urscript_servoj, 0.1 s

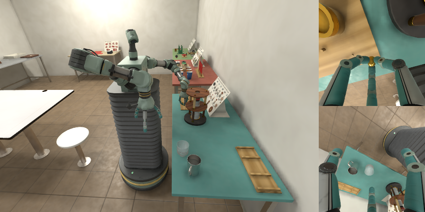R joints 38 133 -48 138 -89 78 80, 172 -471 376, 0 0 -100, 0 100 0, 142, tips 0 -82 147, 71 41 147, -71 41 147. L joints 73 47 -107 104 -132 76 -40, 436 256 65, 0 0 -100, 15 -99 0, 13, tips 0 14 145, 13 -7 145, -13 -7 145. Torso joints 413. Base. Camera 303 -1150 867, -8 86 -50, 100 7 -4
servoj([0.6712, 2.3260, -0.8381, 2.4019, -1.5605, 1.3667, 1.3992]) # right
rq_move(0) # right
set_thumb([0.000, -0.082, 0.147]) # right
set_index([0.071, 0.041, 0.147]) # right
set_middle([-0.071, 0.041, 0.147]) # right
servoj([1.2713, 0.8200, -1.8679, 1.8074, -2.2981, 1.3314, -0.6939]) # left
rq_move(232) # left
set_thumb([0.000, 0.014, 0.145]) # left
set_index([0.013, -0.007, 0.145]) # left
set_middle([-0.013, -0.007, 0.145]) # left
set_torso([0.413])
set_base([0.000, 0.000, 0.0000])

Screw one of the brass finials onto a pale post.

servoj([1.4013, 0.8604, -1.8546, 1.9240, -2.2495, 1.4541, -0.7124]) # left
rq_move(255) # left
set_thumb([0.000, -0.006, 0.133]) # left
set_index([-0.012, 0.007, 0.127]) # left
set_middle([0.012, 0.007, 0.127]) # left
set_base([0.000, 0.000, 0.0004])
